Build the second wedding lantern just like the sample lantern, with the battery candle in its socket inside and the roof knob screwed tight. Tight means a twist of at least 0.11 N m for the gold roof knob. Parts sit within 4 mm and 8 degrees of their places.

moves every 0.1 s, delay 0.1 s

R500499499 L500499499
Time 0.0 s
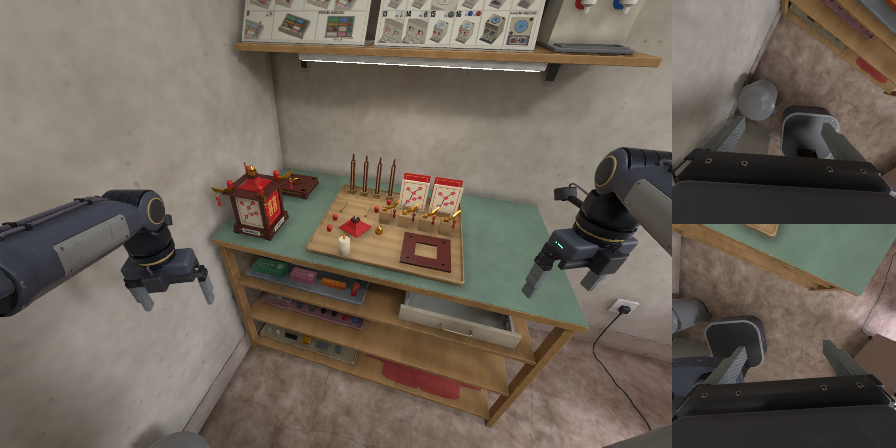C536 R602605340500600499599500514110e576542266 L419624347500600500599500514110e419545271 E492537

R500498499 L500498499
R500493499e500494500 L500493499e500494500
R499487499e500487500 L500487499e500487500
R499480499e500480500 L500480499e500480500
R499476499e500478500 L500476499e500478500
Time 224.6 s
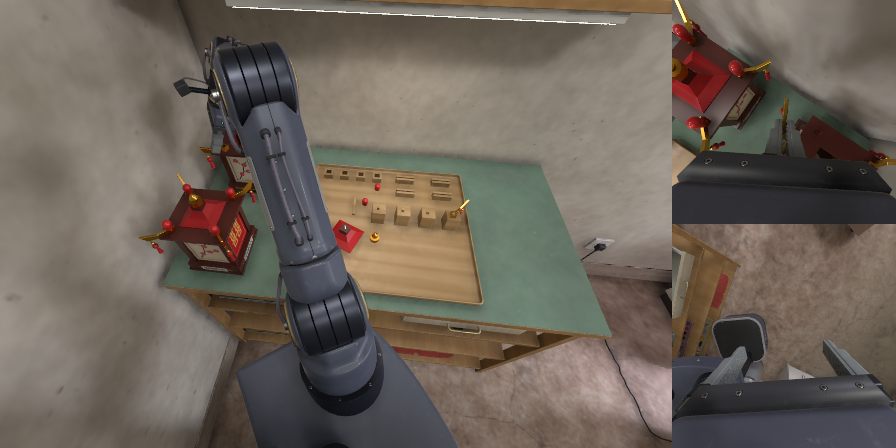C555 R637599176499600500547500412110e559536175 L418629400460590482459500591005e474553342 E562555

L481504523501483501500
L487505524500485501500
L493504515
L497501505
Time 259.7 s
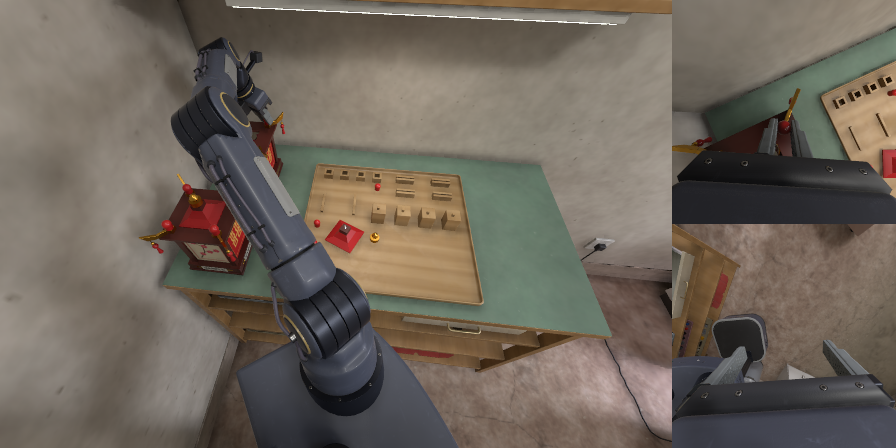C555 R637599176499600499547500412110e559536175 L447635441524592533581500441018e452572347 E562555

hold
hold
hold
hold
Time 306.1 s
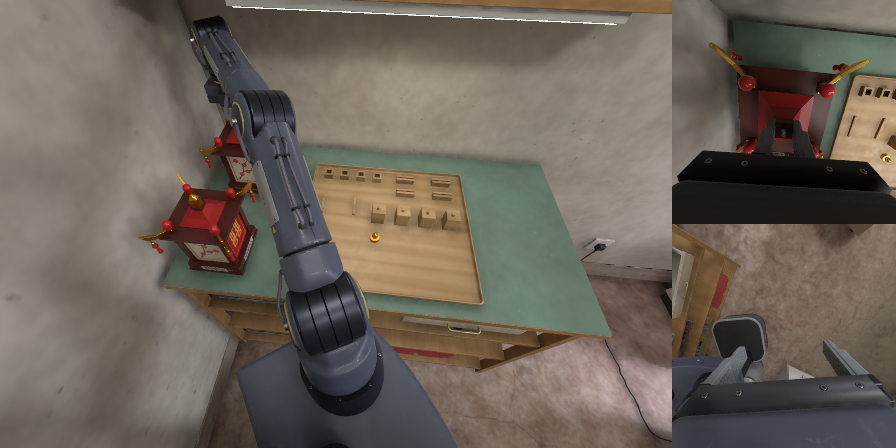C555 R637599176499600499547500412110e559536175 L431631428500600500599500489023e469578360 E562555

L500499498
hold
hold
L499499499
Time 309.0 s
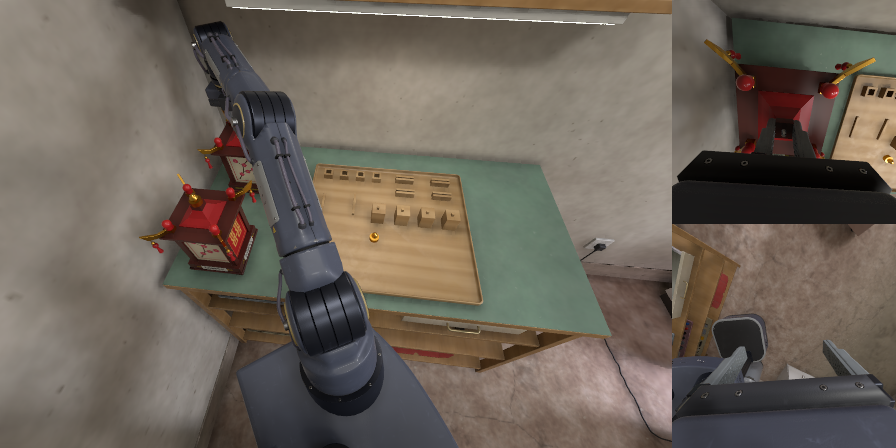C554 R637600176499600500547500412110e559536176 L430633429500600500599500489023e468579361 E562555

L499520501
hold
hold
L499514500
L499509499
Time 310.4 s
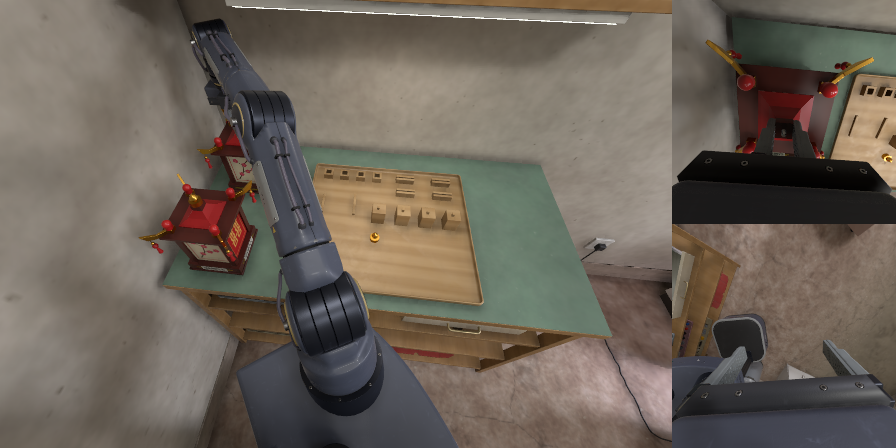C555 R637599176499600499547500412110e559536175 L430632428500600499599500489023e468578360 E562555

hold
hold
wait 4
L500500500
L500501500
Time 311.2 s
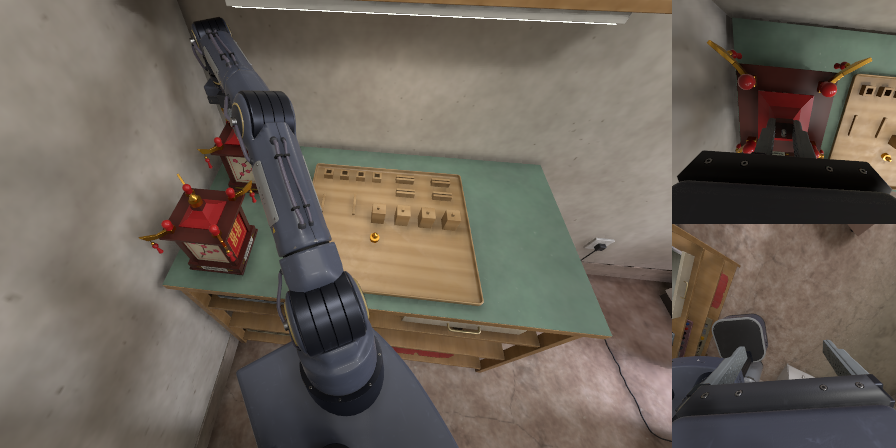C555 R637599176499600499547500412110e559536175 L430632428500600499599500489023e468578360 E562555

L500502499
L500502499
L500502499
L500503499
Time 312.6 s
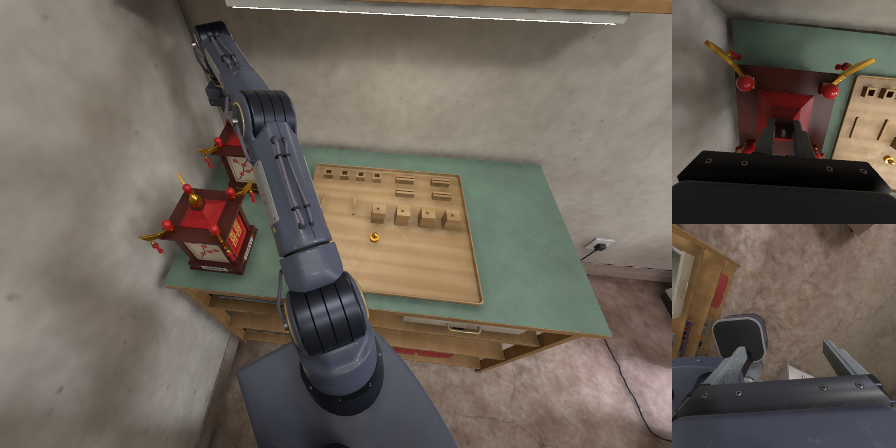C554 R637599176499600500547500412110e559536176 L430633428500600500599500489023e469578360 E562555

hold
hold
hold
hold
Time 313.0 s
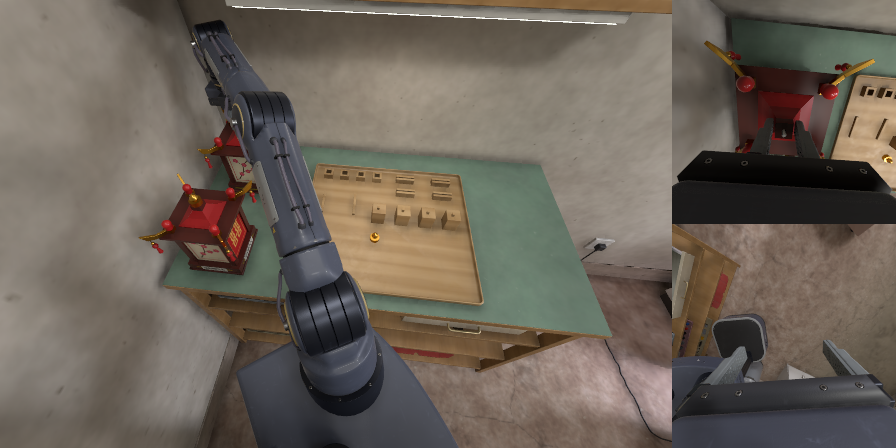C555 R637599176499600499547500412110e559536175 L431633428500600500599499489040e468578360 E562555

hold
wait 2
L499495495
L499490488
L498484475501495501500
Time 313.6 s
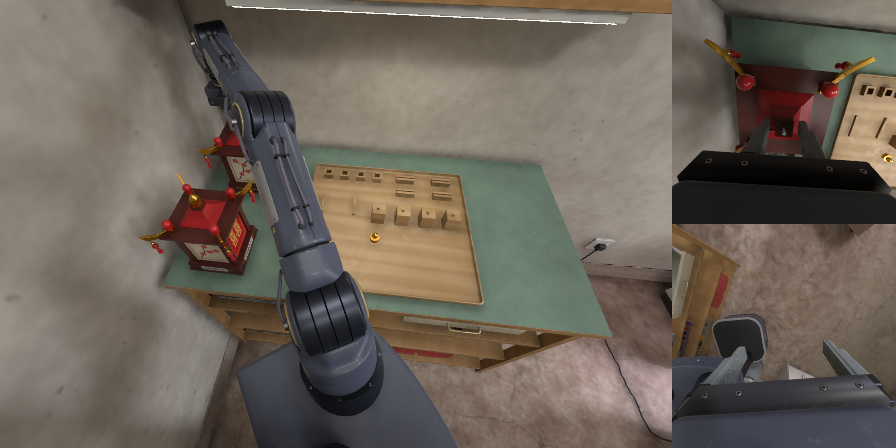C555 R637599176499600499547500412110e559536175 L430632427501600499599499489040e468578360 E562555

L497482462501490501500
L497485451500485500500
L499492448499483499500
L505497455499481499500
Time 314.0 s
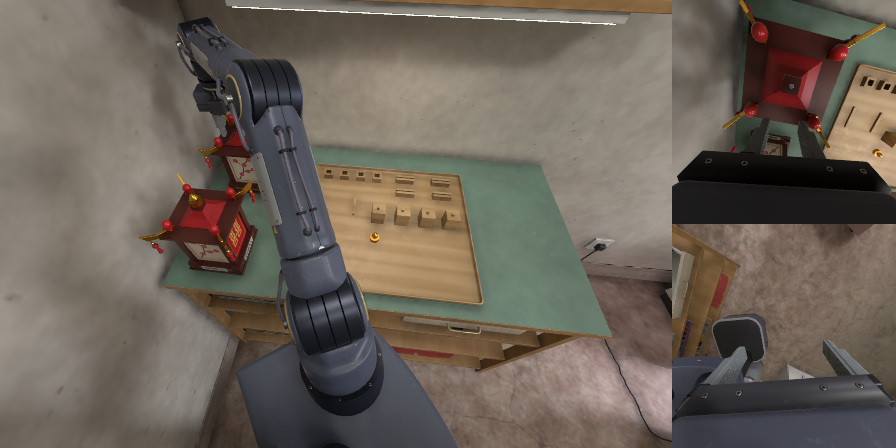C555 R637599176499600499547500412110e559536175 L430626409500600500600500508040e475556346 E562555

L511499465500481500500
L522500472500481500500
L531500474500481500500
L539500476499481500500
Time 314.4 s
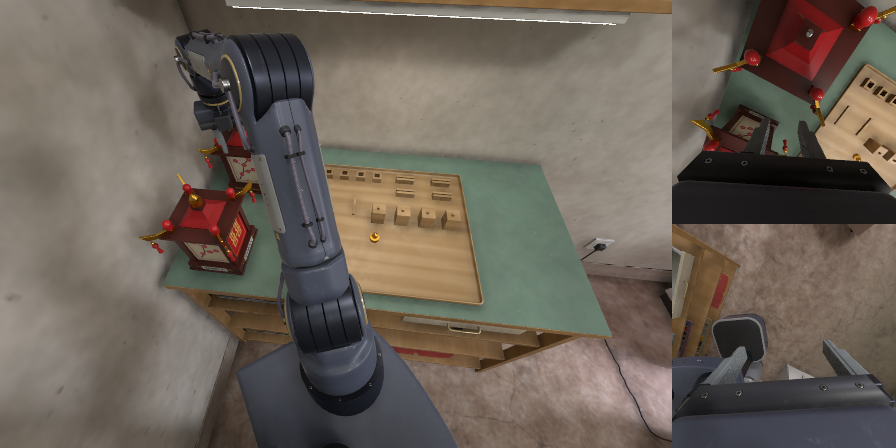C555 R637599176499600499547500412110e559536175 L438627396500600501594499534040e481546334 E562555

L543500477499481500500
L544500479499481500500
L544500480500480500505
L540501482500481499500
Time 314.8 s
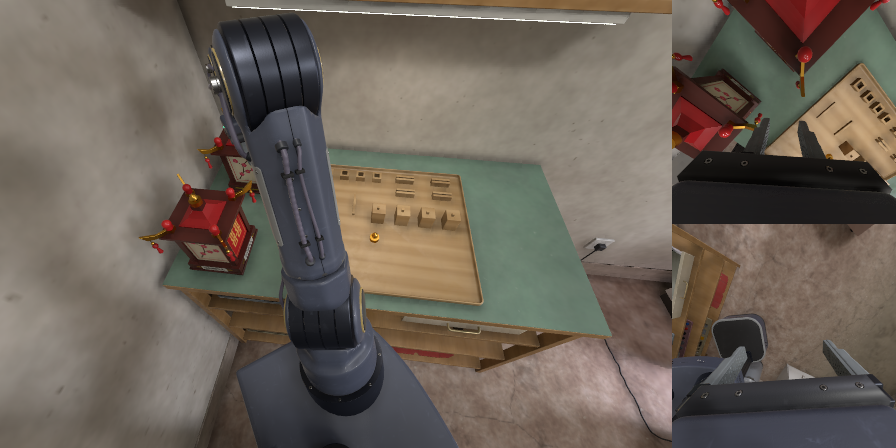C554 R637599176499600499547500412110e559536176 L455627388500600500581500558040e483538321 E562555

L538503484500481499500
L536505485500480499500
L535508487500481500497
L534511487500481500500
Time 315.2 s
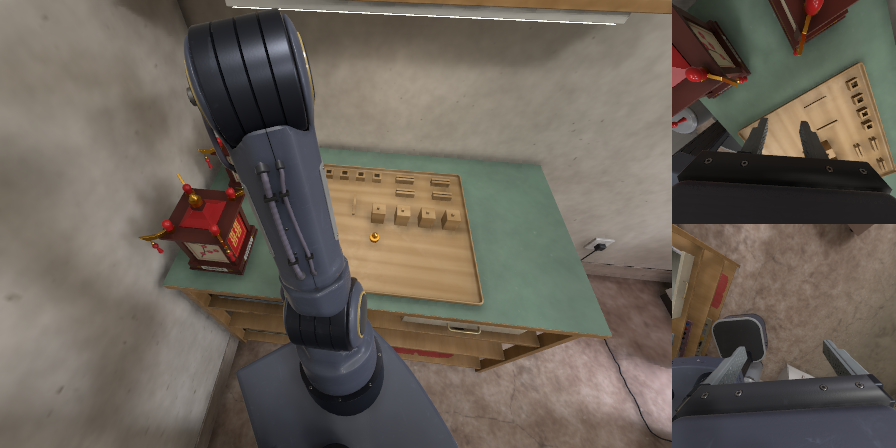C554 R637599176499600499547500412110e559536176 L469629382500600501565499576045e482536314 E562555

L533513488500481500500
L534516488500480499500
L533518489500481499500
L533520489500481499500
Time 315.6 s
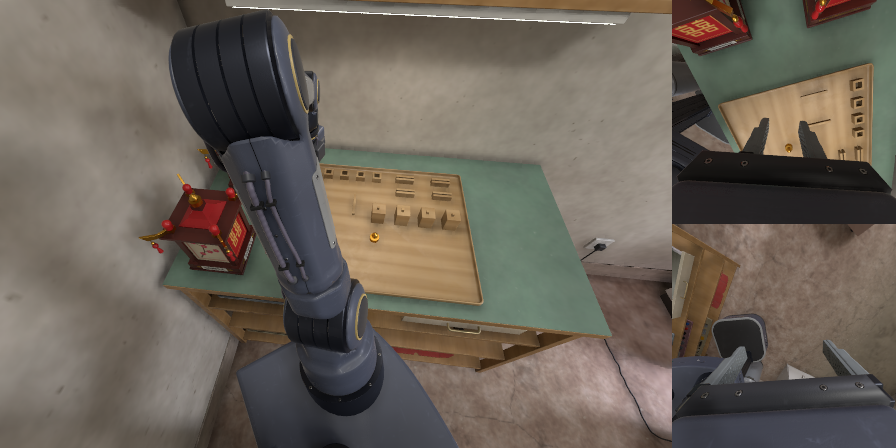C554 R637599176499600500547500412110e559536176 L483635377500600501542499591042e481535311 E562555

L534521489500481500500
L535522489500480500500
L536523490500480500500
L537523489500481499500
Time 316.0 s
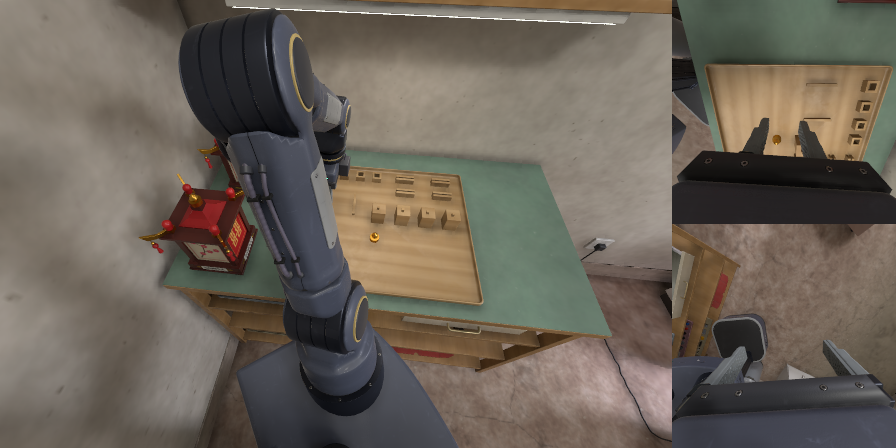C554 R637599176499600500547500412110e559536176 L499645373500600501512499599042e482536315 E562555

L539524488500481499500
L541523488500481499500
L543524488500481500500
L544528488500481500500
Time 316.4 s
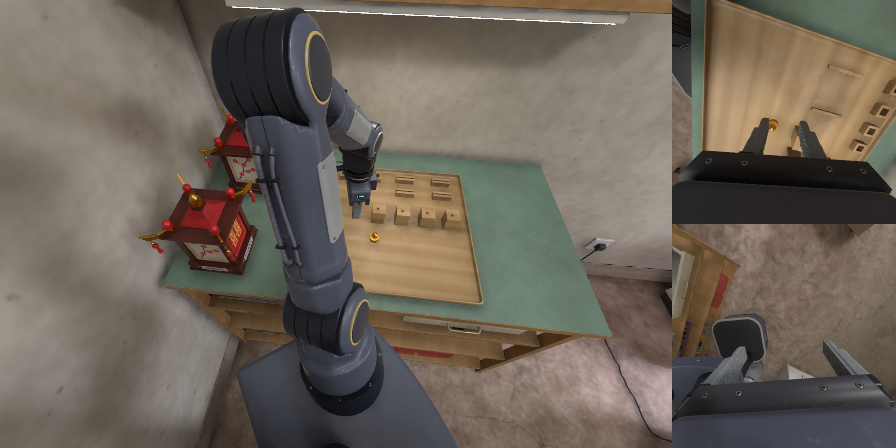C554 R637599176499600500547500412110e559536176 L514653369500600500489500599042e485538321 E562555

L538532489500483500500
L524539492500487499500
L510544496501493499500
L500539499
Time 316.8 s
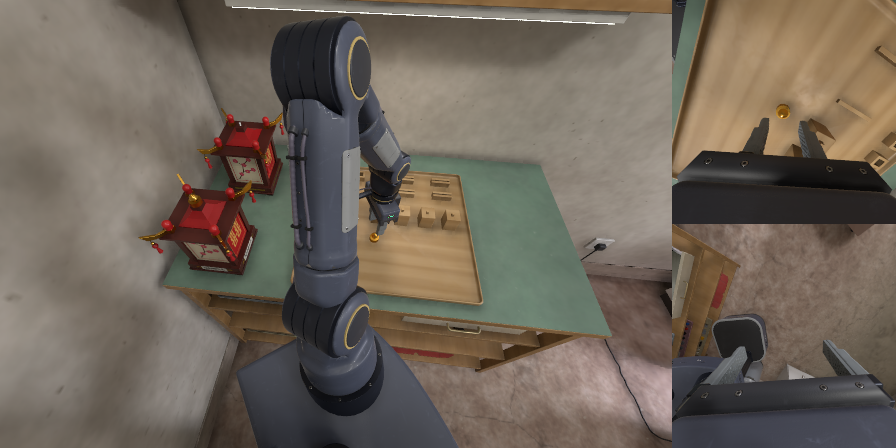C554 R637599176499600500547500412110e559536176 L528668365500600500468500595042e496543333 E562555

L498529500
L498519500
L499512500
L499508500
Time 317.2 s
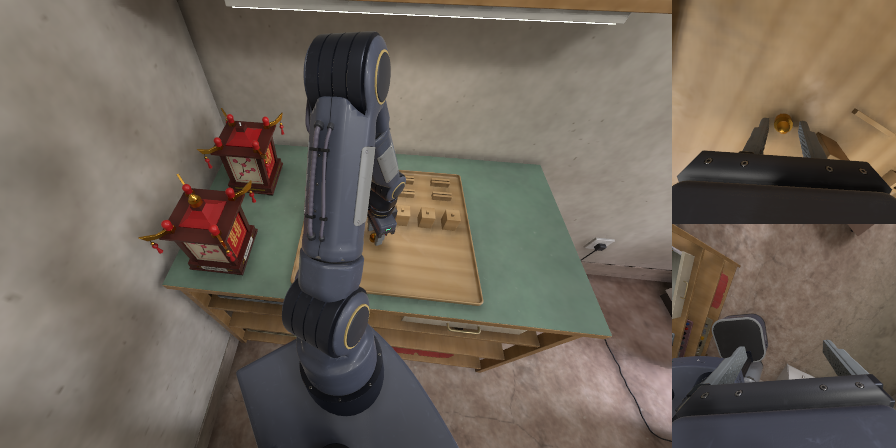C554 R637599176499600500547500412110e559536175 L528680365500600501468499595042e504550343 E562555

L499505500
hold
hold
L500499500
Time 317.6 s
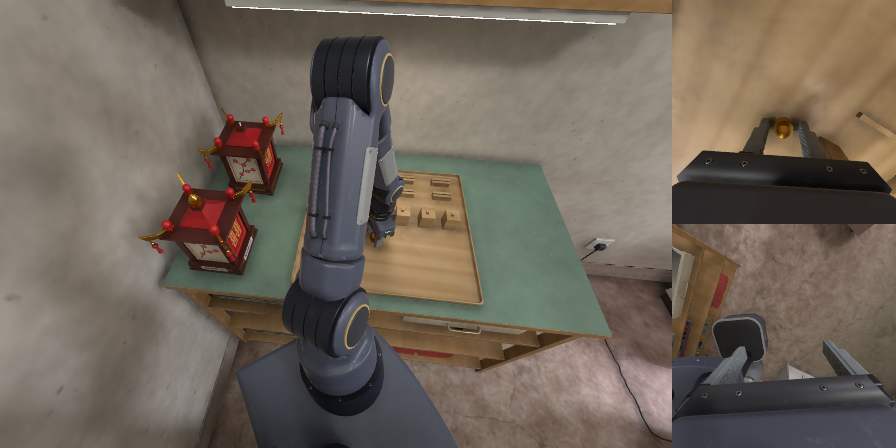C554 R637599176499600500547500412110e559536176 L528682365500600501468499595042e505551343 E562555

hold
L500500500
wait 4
L499500500
hold
hold
L499499500
hold
L499499499500497500500e505499498
L499500498500492500500e510498496
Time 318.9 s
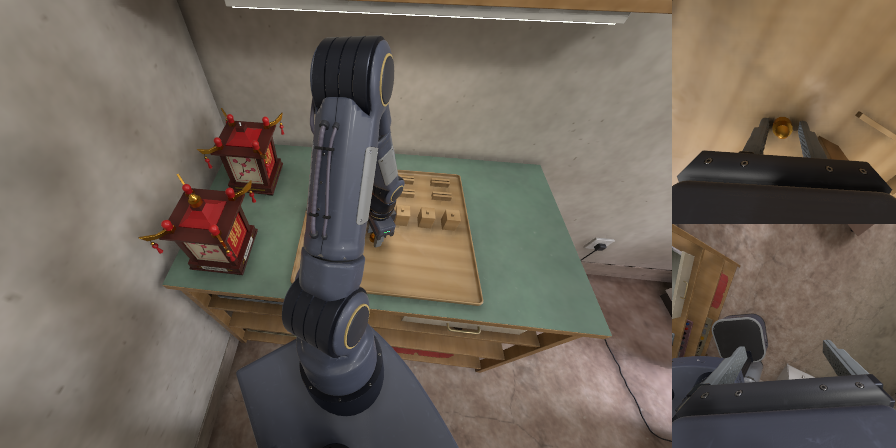C554 R637599176499600500547500412110e559536176 L527682365500600501468499595042e505551344 E562555

L499500498500491500460e510499497
L499500499500495500460e505499498
L499499499500499500460
L499499499500500500463
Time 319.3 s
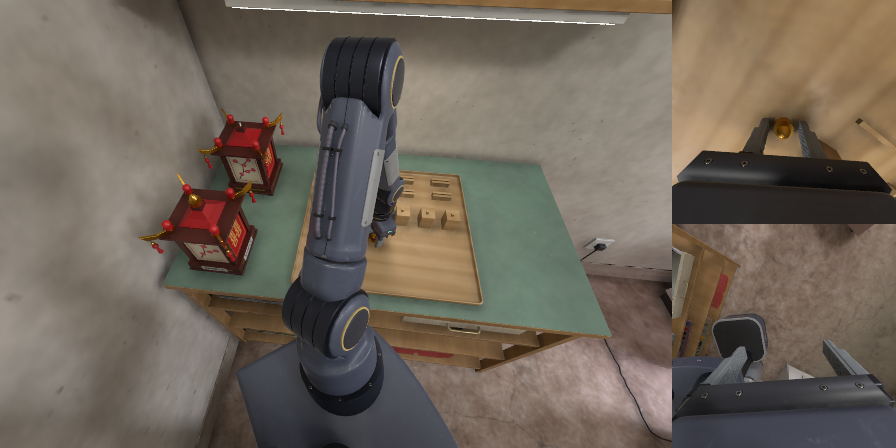C554 R637599176499600499547500412110e559536176 L527682365500600501459499591037e508551343 E562555

hold
hold
L500500500
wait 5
L499486499
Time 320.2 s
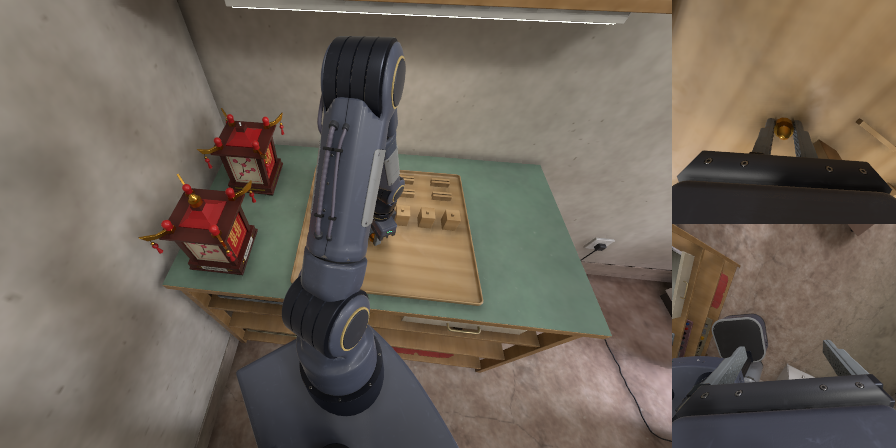C554 R637599176499600500547500412110e559536175 L527682365500600501459499591026e508551342 E562555

L497472500
L492460504500498500500
L485455508499496500500
L477453512499496500500
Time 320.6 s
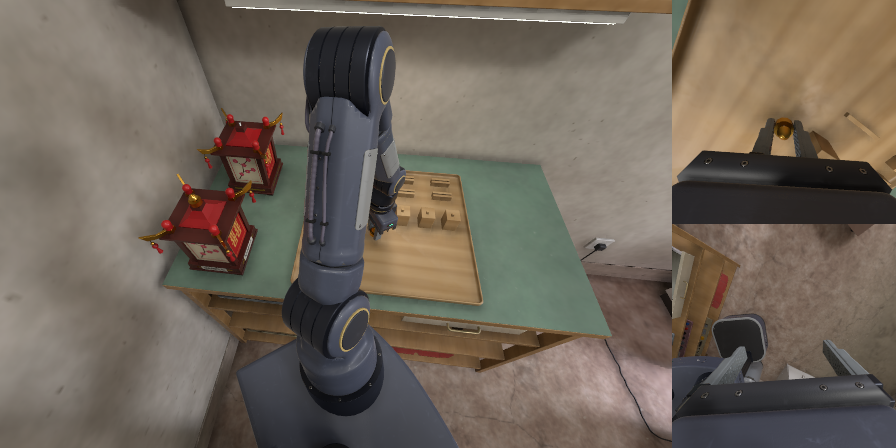C554 R637599176499600499547500412110e559536176 L526672365500600501458499591026e502545336 E562555

L470455515500495500500
L466460515500492500500
L463464514500488500500
L460468513500486500500
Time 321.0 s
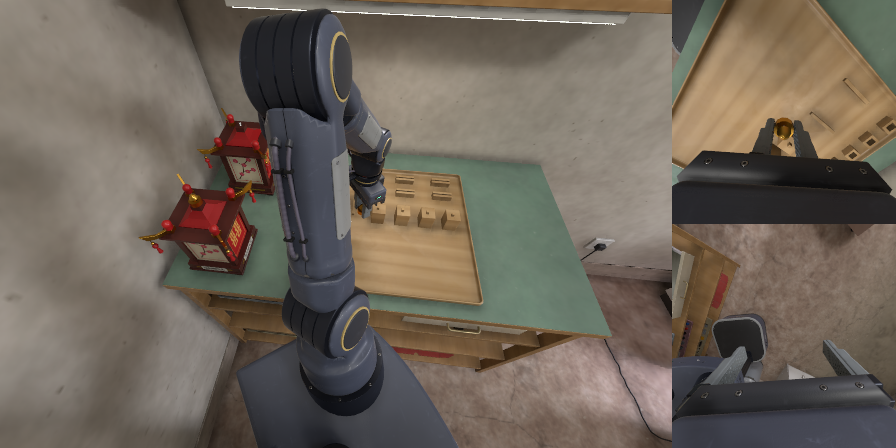C554 R637599176499600500547500412110e559536176 L515654371500600501451499587026e489538324 E562555

L457468513500485500500
L454470514499484501500
L453472515499484501500
L452474515500484500500
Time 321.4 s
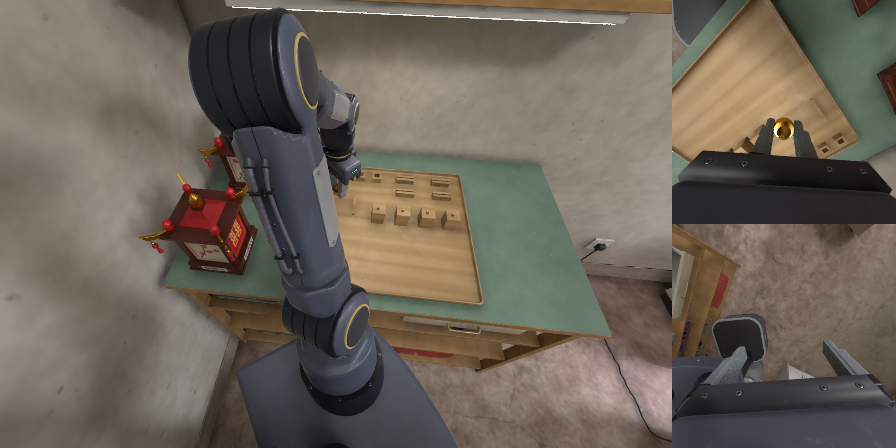C554 R637599176499600500547500412110e559536176 L498641377500600501433500575026e482536315 E562555

L449475515500484500500
L449479515500485501500
L449483516500485501500
L449486517500484500500
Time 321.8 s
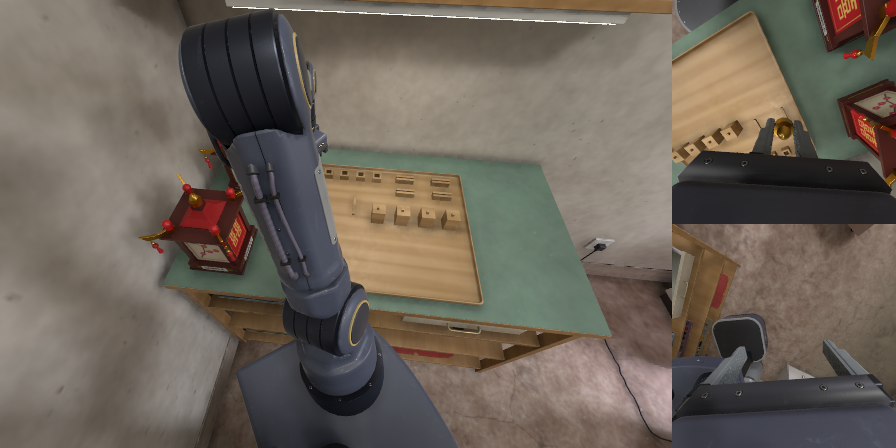C554 R637599176499600500547500412110e559536176 L478631383500600500419500558026e482536314 E562555

L450489518500483500500
L448492520501482501500
L446494522501482501500
L446495524500481500500
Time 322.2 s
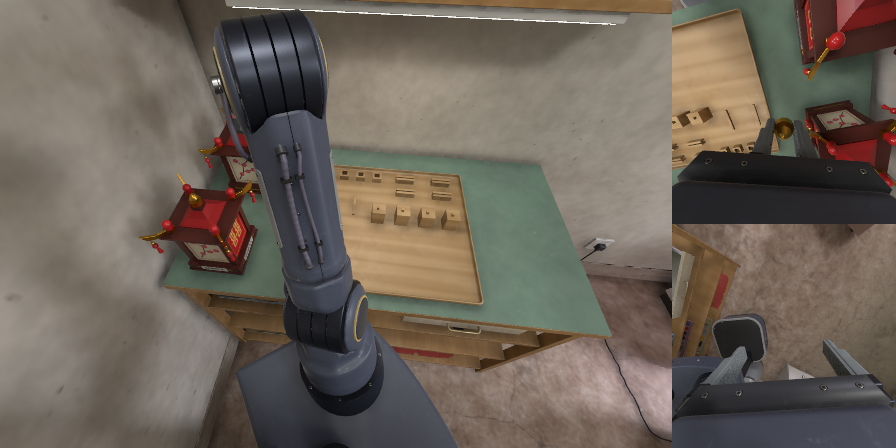C554 R637599176499600500547500412110e559536176 L458626390500600500407500537026e485539323 E562555

L449496526500481500500
L458497529500482500500
L468498532501484501500e487531536
L480499541501487501500
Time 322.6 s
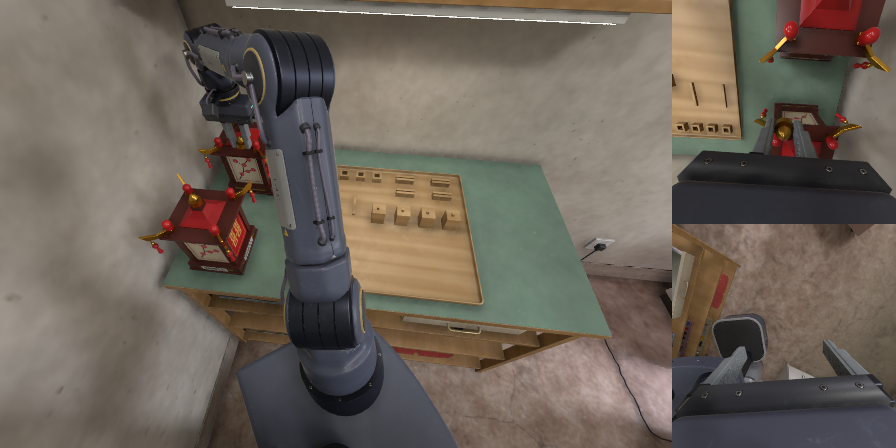C555 R637599176499600500547500412110e559536175 L437624401500600500401500511026e485550341 E562555

L487500548501489500500
L494502548501492500500
L497503542501495500500
L500502530
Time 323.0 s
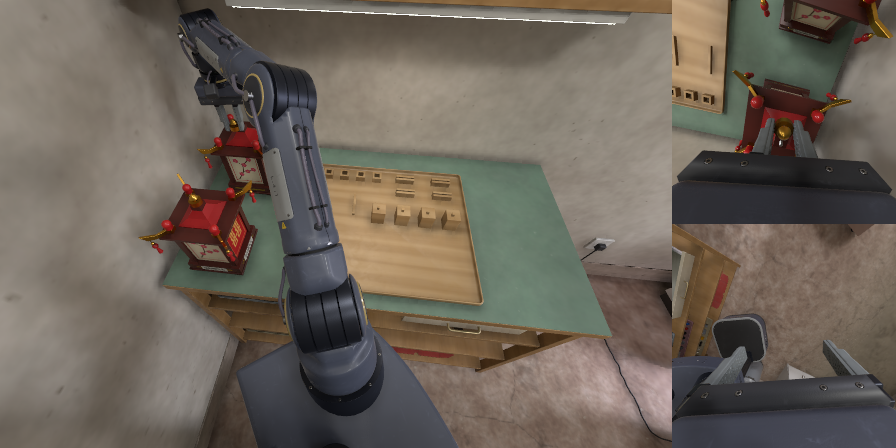C555 R637599176499600500547500412110e559536175 L431625419500600500400500495026e477567356 E562555

L500501518
L501500508
hold
hold
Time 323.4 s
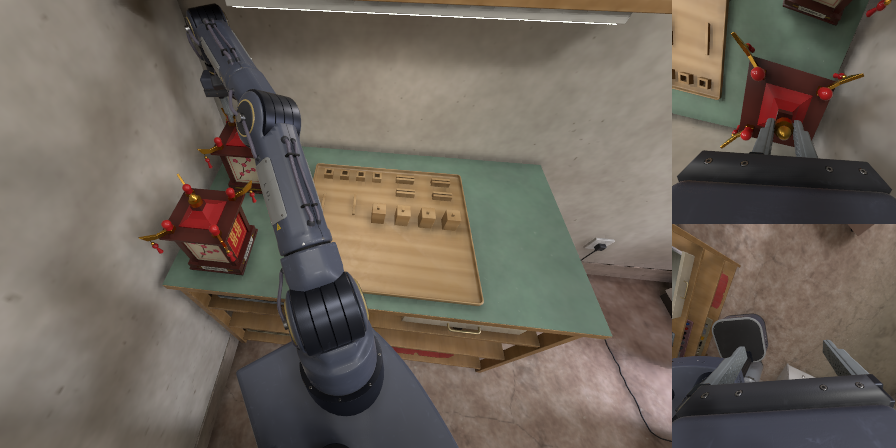C555 R637599176499600499547500412110e559536175 L431626428500600500400500493026e470580361 E562555

L500498499
hold
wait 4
L500498498
hold
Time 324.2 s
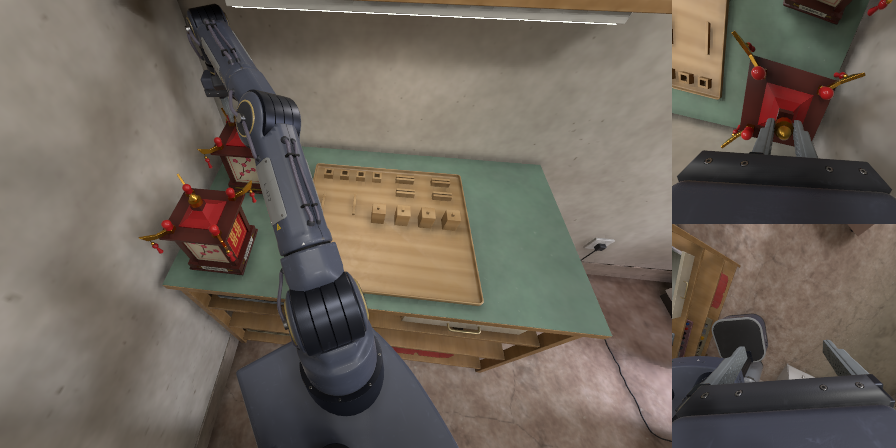C555 R637599176499600499547500412110e559536175 L431626428500600501400500493026e470579361 E562555

hold
hold
L500500498
L500501496499499500500
L500502496
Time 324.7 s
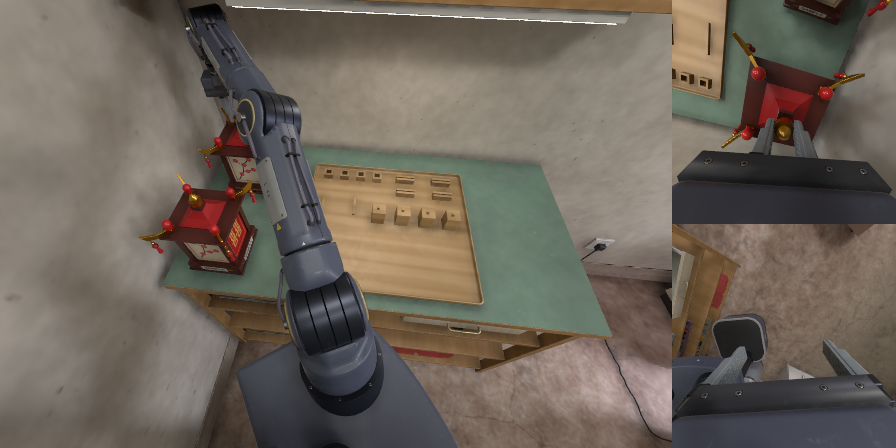C555 R637599176499600499547500412110e559536175 L431626428500600501400500493026e470579361 E562555

L500502498
L500501499
hold
hold
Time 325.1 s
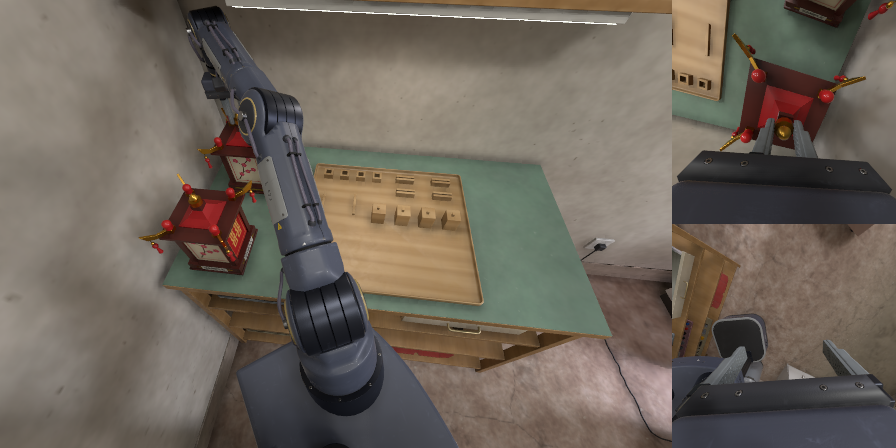C555 R637599176499600499547500412110e559536175 L431627427500600500400500492026e471579361 E562555

L500499499
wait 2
L500500499501501500500
L499501499
L499501499
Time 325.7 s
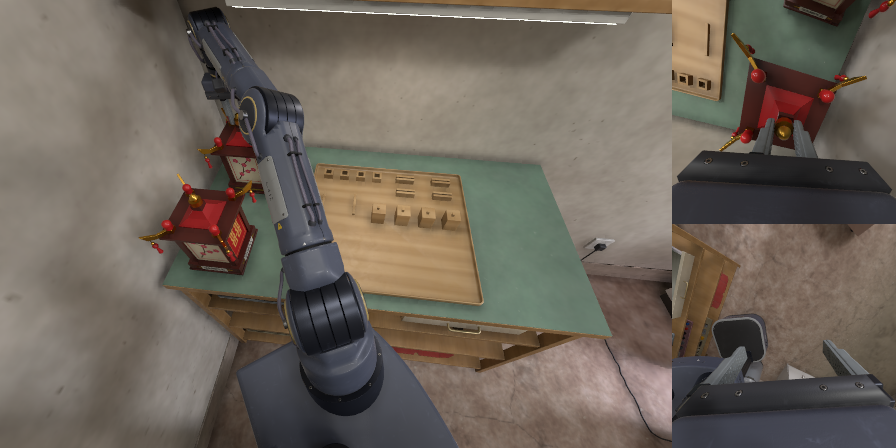C555 R637599176499600499547500412110e559536175 L431627427500600500400500493026e471578361 E562555

L500501499
L500502499
L500502499
L500502499
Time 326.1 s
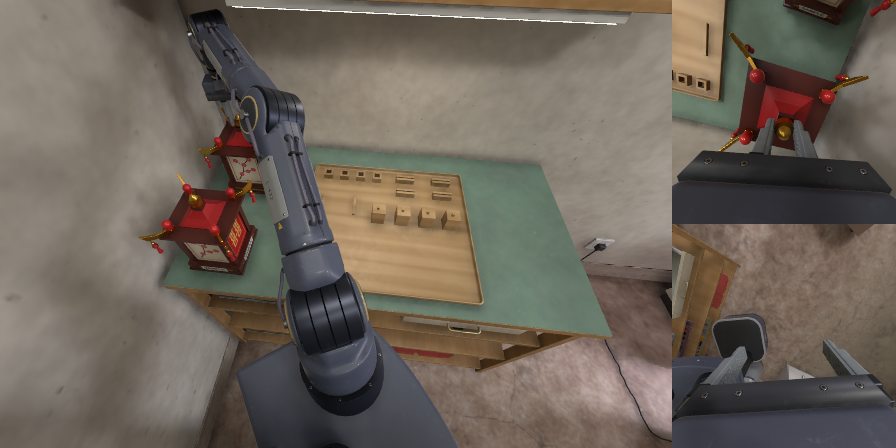C555 R637599176499600499547500412110e559536175 L431628427500600500400500493026e472578361 E562555

L500502499
hold
hold
hold
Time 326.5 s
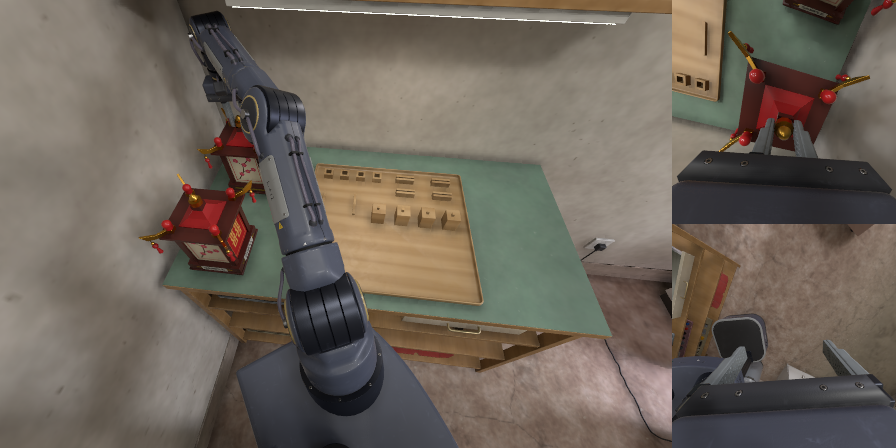C555 R637599176499600499547500412110e559536175 L431629428499600500400499493026e472578361 E562555

hold
L500501499
L500502499500503499500
L500502499500519499500
L499502499500537500500
L499502499500548500500
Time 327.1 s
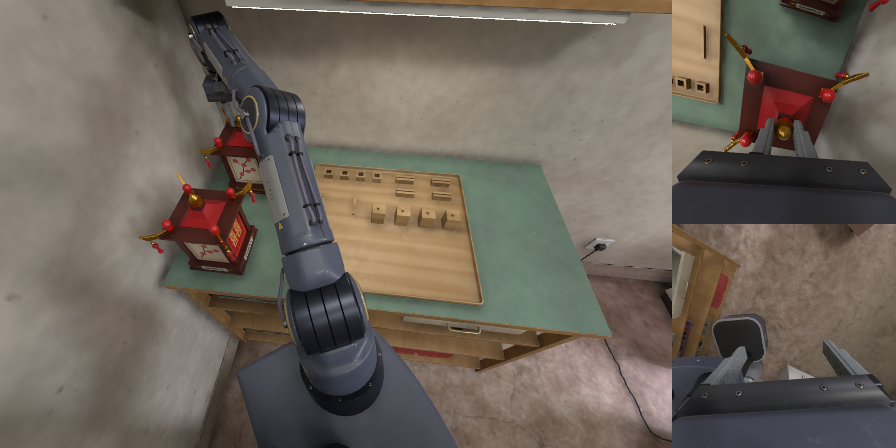C554 R637599176499600500547500412110e559536175 L431629428499600501400499502026e472578361 E562555

L500502500500550499500
L500502500500550500500
L500502499500551500500
L500503499500550500500
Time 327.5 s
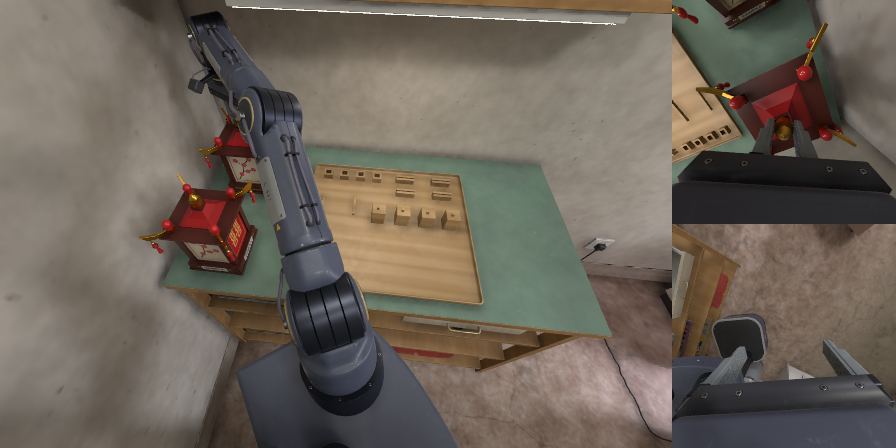C555 R637599176499600499547500412110e559536175 L431629428500600501424499565026e471577361 E562555

L499503499500549500500
L500503499499550500500
L500503499499546500500
L500503499500531500500
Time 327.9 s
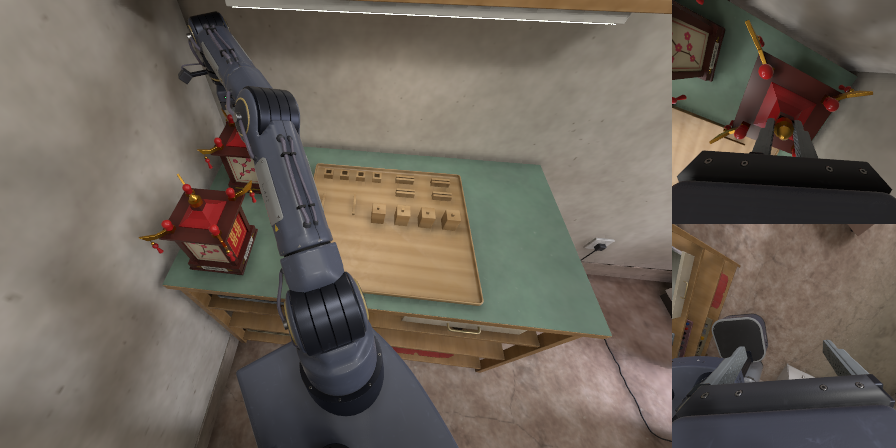C554 R637599176499600500547500412110e559536176 L431629427500600501483499599026e470577360 E562555

hold
hold
hold
L500503500500523500500
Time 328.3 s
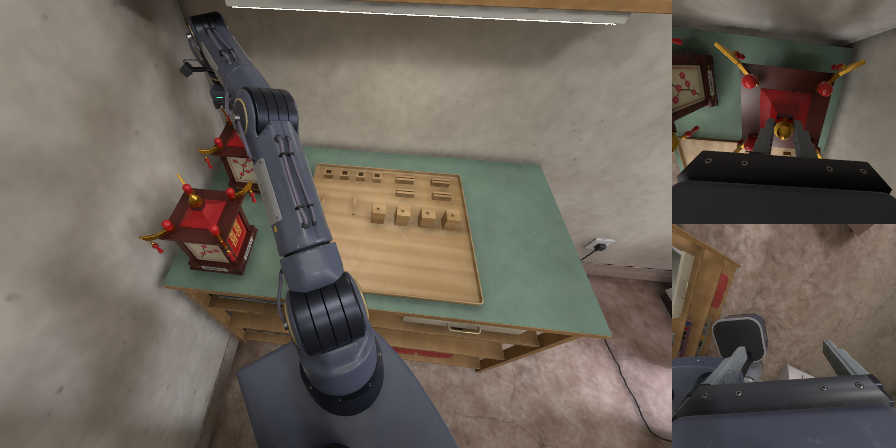C554 R637599176499600499547500412110e559536175 L431629427500600501510499599026e470576360 E562555

L500503500500546500500
L499503499500556500500
L499503499500558500500
L499503499500557500500
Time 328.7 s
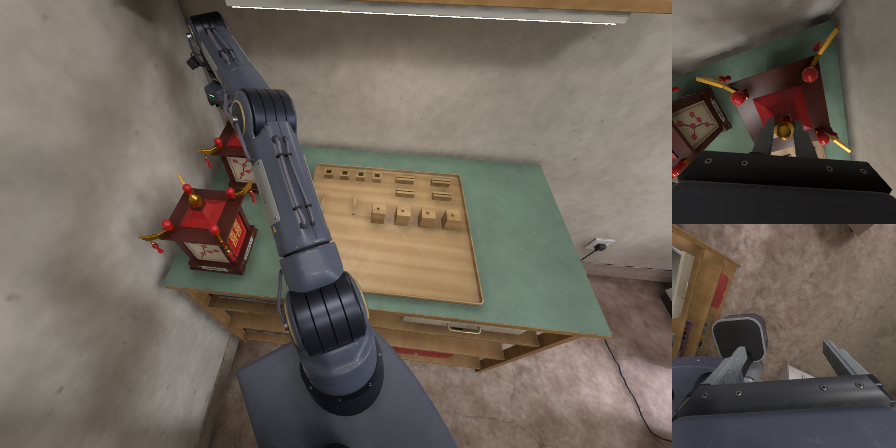C554 R637599176499600500547500412110e559536175 L431629427501600501557499582026e469577360 E562555

L500503499500557500500
L500503499500558500500
L499504499500558500500
L499504499500559500500
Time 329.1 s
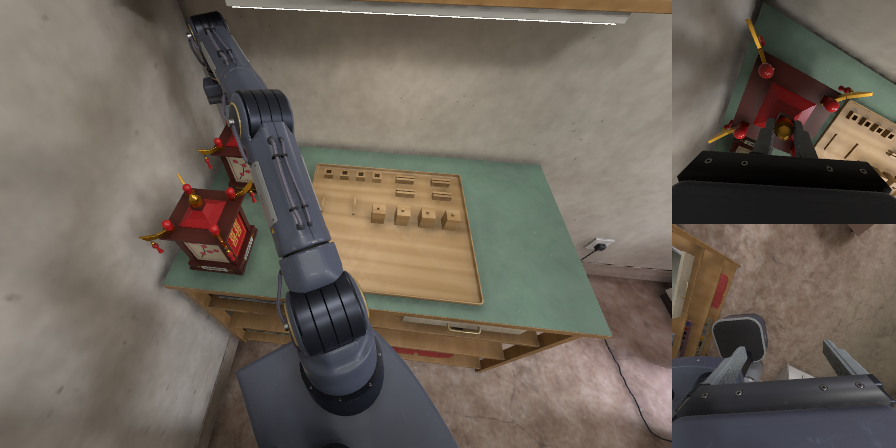C554 R637599176499600499547500412110e559536175 L431629428501600500600499506026e467577359 E562555

L499504499500558500500
L499504499500557500500
L499504499500558500500
L499504500501559500500
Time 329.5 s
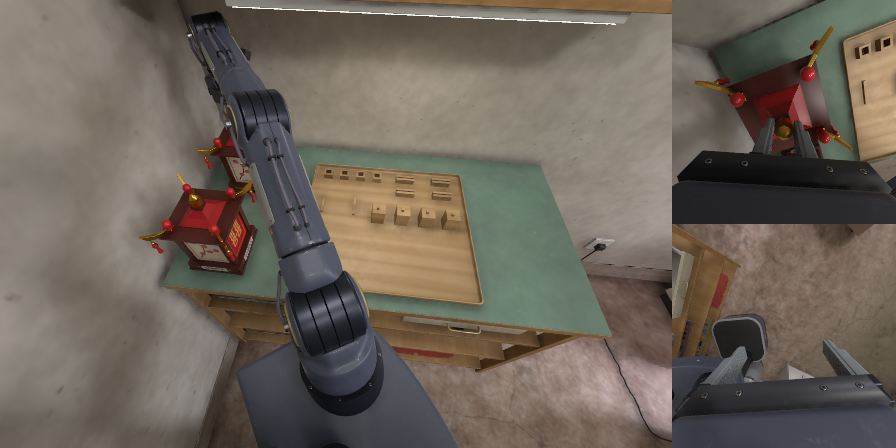C554 R637599176499600500547500412110e559536176 L431629428500600499579499439026e466577359 E562555

L499504500501558500500
L499504500500558500500
L499504500500558500500
L499504499500558500500
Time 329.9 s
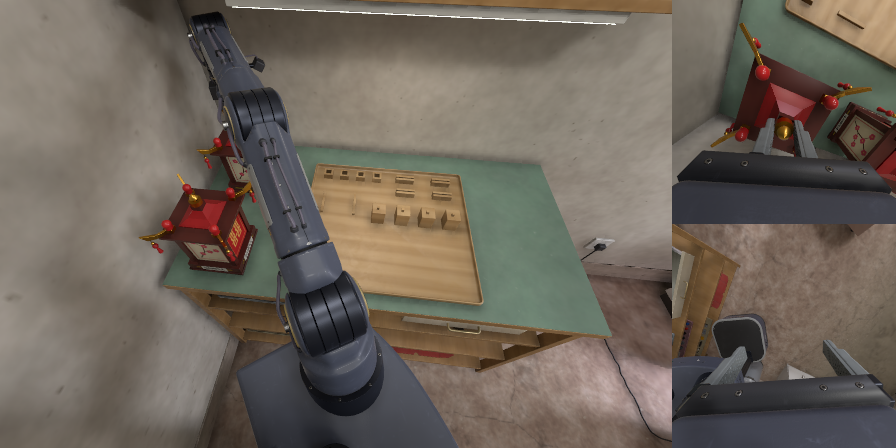C554 R637599176499600500547500412110e559536176 L431629428500600500509500400026e466576358 E562555

L499504499500554500500
L498504499500536500500
L499504500500515500500
hold
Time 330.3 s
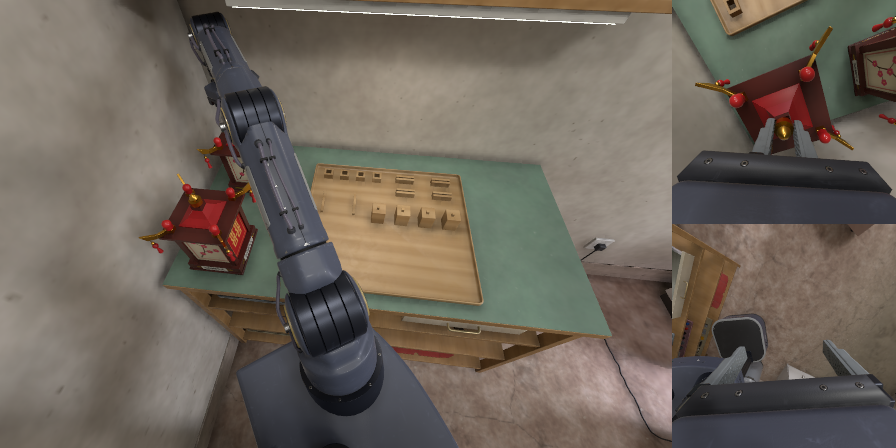C554 R637599176499600500547500412110e559536176 L431629428500600500444500417026e465576358 E562555

hold
hold
L499502499
L499500499500500500514
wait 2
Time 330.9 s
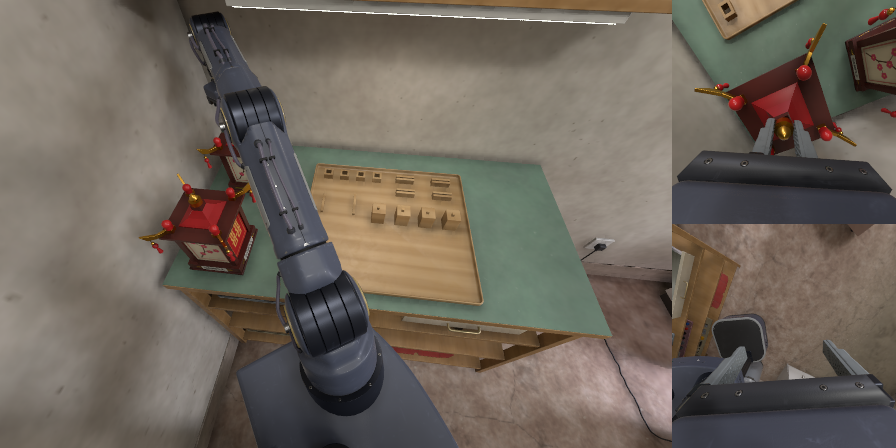C555 R637599176499600499547500412110e559536175 L431629428500600500441499419026e465576357 E562555

hold
L500498499500496500500
L500498499500477500500
L500499499500456500500
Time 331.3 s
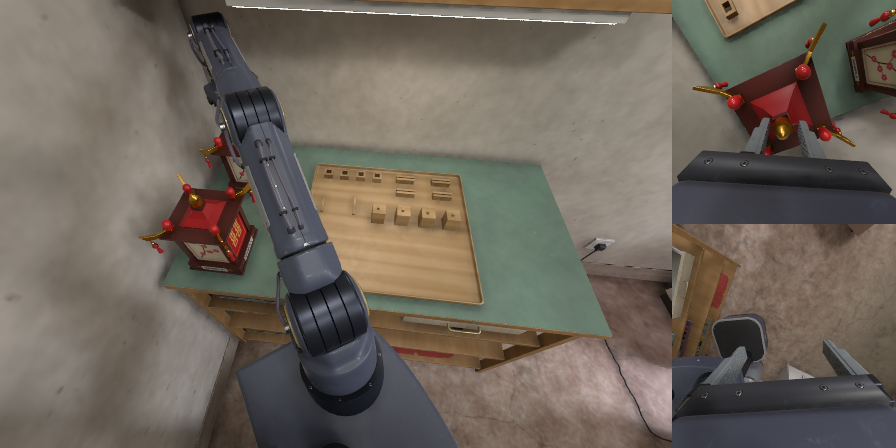C555 R637599176499600499547500412110e559536175 L431629428500600499445499417040e465576357 E562555

L499499499500444500500
L500499500500442500500
L500499499500443500500
L500500499500442500500
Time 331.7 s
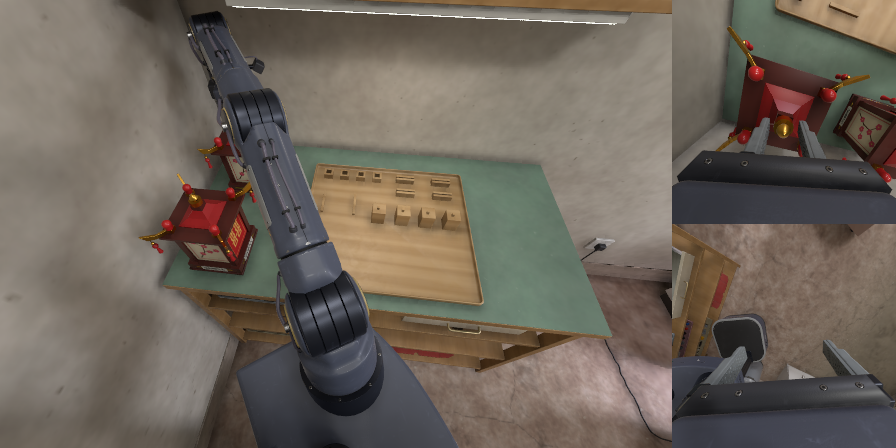C555 R637599176499600499547500412110e559536175 L431629428500600499518499402040e465577358 E562555

L500499498500441500500
L500499499500442500500
L500499499500441500500
L500499499500441500500
